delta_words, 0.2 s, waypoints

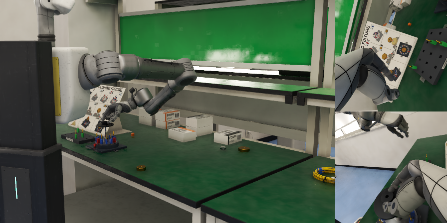R -307 378 1848, -45 62 -65, -82 0 57, 14, tips 15 28 134, 16 69 135, 7 48 68, -11 47 60. L -608 335 2042, -13 86 49, -91 9 -40, 10, tips 15 -32 134, 17 -70 135, 7 -47 80, -11 -44 71. Base. Camera 515, 0 18 98, 100 0 0

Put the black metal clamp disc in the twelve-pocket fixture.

R down 8 near 1 close 14t498520494i503481493m500500500r500500500 L right 0 tipaway 0 close 1t500500500i500500500m500500500r500500500 B500500500
